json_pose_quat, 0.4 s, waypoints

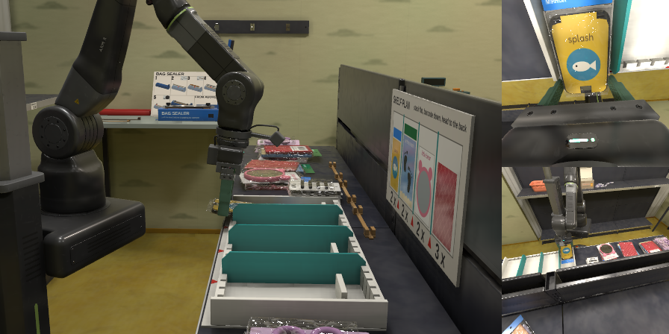R 43 -403 35, -5 11 -99, -93 -38 0, 85. Base. Camera -909 -870 342, 90 39 -22, 40 -92 0
{"arm": {"position": [0.043, -0.403, 0.035], "rotation": [0.032, -0.828, 0.557, 0.052], "gripper": 0.085}, "base": [0.000, 0.000, 0.000]}

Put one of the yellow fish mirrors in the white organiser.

{"arm": {"position": [0.043, -0.402, 0.030], "gripper": 0.079}}
